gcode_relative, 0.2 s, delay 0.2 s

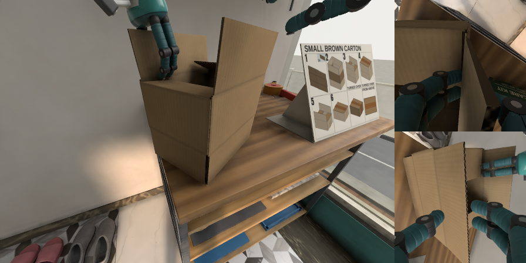R 421 -128 305, 48 51 -71, 49 52 70, 33, tips 0 -29 146, 12 21 147, -12 22 147. L 539 55 208, 4 -17 -98, 67 74 -10, 0, tips 0 10 144, 12 -4 145, -12 -4 146. Base. Head -3 32. Camera 198 -5 256, 85 -4 -53, -5 -100 0

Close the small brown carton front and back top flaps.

T1 G91 G1 X0.4 Y0.0 Z-9.6 A0.0 B0.0 C0.0 S16.8
T1 M100 (thumb) 0.0 3.7 0.0
T1 M100 (index) 0.0 -2.9 0.0
T1 M100 (middle) 0.0 -2.9 0.0
